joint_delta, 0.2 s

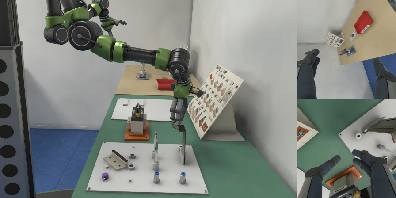R joints 24 17 67 36 -73 104, 557 -369 915, -6 -3 -100, -70 -71 6, 29, tips 0 -23 145, 12 22 147, -12 23 147. L joints 35 -4 130 0 -106 0, 468 490 1189, 71 50 -50, -41 -28 -87, 126, tips 0 75 145, 12 -74 147, -12 -74 147. Torso joints 825. Base. Camera 160 -1295 1282, 27 92 -28, 96 -27 4

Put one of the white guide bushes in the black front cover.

R499489468433672690499t500501500i500499500m500500500 B500500500
